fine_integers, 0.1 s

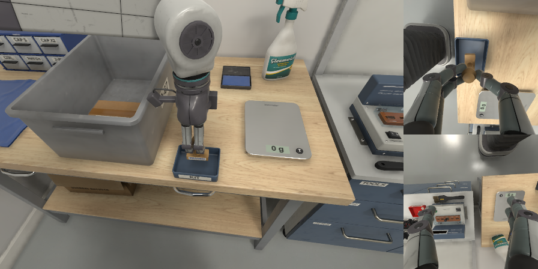R 489 -362 297, 0 0 -100, 0 100 0, 126, tips 0 -75 146, 12 74 147, -12 74 147. L 502 71 106, 0 0 -100, 100 0 0, 12, tips 0 15 145, 12 -15 146, -12 -14 146. Camera 224 11 454, 64 11 -76, 13 -99 -4
48852,-36226,29709,-2,-31402,6,12610,0,-7489,14558,1152,7364,14674,-1151,7363,14674,50165,7053,10597,22168,22257,-21,1246,0,1466,14505,1152,-1534,14645,-1151,-1447,14625

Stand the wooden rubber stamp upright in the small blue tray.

48833,-36231,29669,-4,-31407,23,12610,0,-7487,14560,1152,7360,14675,-1151,7360,14675,50095,7033,10272,22163,22254,-20,9,0,613,14180,1151,-853,14427,-1151,-786,14414
